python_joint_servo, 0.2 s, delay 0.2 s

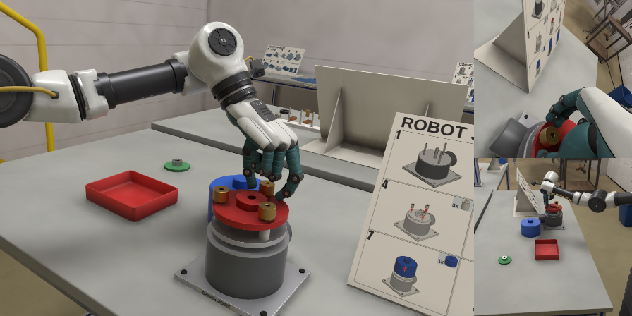R joints 65 29 36 -20 -84 61, 565 -621 148, 0 0 -100, 7 -100 0, 39, tips 15 20 124, 24 73 126, 6 74 125, -10 40 66, -21 39 59. Torso joints 335. Base. Camera 79 -900 387, 77 54 -33, 60 -80 8
arm.servo_j([1.143, 0.506, 0.633, -0.344, -1.460, 1.062])
arm.gripper.move(0.039)
arm.move_thumb(0.015, 0.020, 0.124)
arm.move_index(0.024, 0.073, 0.126)
arm.move_middle(0.006, 0.074, 0.125)
arm.move_ring(-0.010, 0.040, 0.066)
arm.move_little(-0.021, 0.039, 0.059)
torso.move(0.335)
base.move(0.000, 0.000, 0.000)

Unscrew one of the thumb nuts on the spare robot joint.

arm.servo_j([1.134, 0.506, 0.646, -0.340, -1.466, 1.063])
arm.gripper.move(0.029)
arm.move_thumb(0.015, 0.025, 0.124)
arm.move_index(0.024, 0.067, 0.126)
arm.move_middle(0.006, 0.069, 0.125)
